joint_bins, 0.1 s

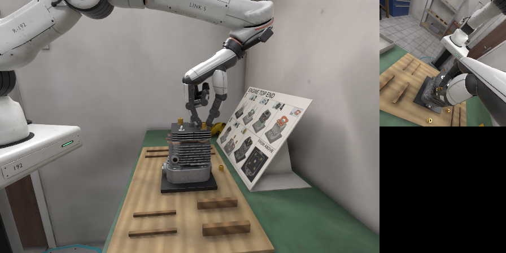R joints -14 52 52 -61 149 120, 626 123 1007, 1 -1 -100, -97 -22 0, 0, tips 22 52 176, 23 81 177, 9 62 95, -14 58 84, -30 58 76. Torso joints 549. Base. Camera 686 -410 1144, -18 94 -28, 98 18 -1

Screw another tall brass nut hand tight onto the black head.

133 126 132 152 116 160 0 128 128 128 128 128 128 128 128 127 128 128 128 128 129 126 128 128 128 128
